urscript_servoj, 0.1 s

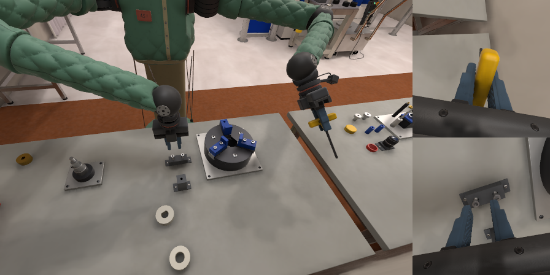R joints 98 21 -110 104 -86 69 -100, 700 76 96, -1 4 -100, -3 100 4, 26. L joints 61 81 -64 120 -146 69 131, 757 568 231, 73 34 -60, 69 -28 67, 17. Torso joints 680. Camera 1131 113 648, -64 12 -76, 11 99 6
servoj([1.7108, 0.3594, -1.9269, 1.8141, -1.5070, 1.1966, -1.7508]) # right
rq_move(195) # right
servoj([1.0566, 1.4131, -1.1091, 2.0966, -2.5490, 1.2001, 2.2830]) # left
rq_move(215) # left
set_torso([0.680])

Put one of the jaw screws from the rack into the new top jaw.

servoj([1.6991, 0.3503, -1.9545, 1.7979, -1.5301, 1.2063, -1.8290]) # right
rq_move(255) # left
